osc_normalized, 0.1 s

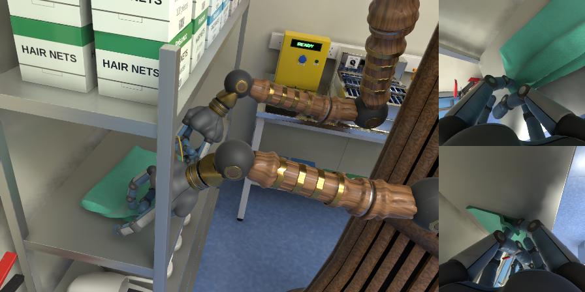R 412 -521 972, 60 -10 -80, 17 99 0, 0, tips 0 34 122, 11 0 179, 0 54 179, -6 0 174. L 616 -366 997, 52 -54 -66, -72 -69 0, 18, tips 0 -34 122, 1 0 171, 0 -72 179, -15 0 181. Camera 857 203 1571, -54 -65 -54, -81 57 12

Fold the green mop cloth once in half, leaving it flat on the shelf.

[0.000, 0.000, 0.000, 0.000, 0.000, 0.000, 0.99, 0.000, 0.000, 0.000, 0.000, 0.000, 0.000, 0.000, 0.000, 0.000, 0.000, 0.000, 0.000, -0.006, 0.000, -0.006, 0.000, 0.000, 0.000, 0.81, 0.000, 0.000, 0.000, 0.000, 0.000, 0.000, 0.000, 0.000, 0.000, 0.000, 0.000, 0.000]
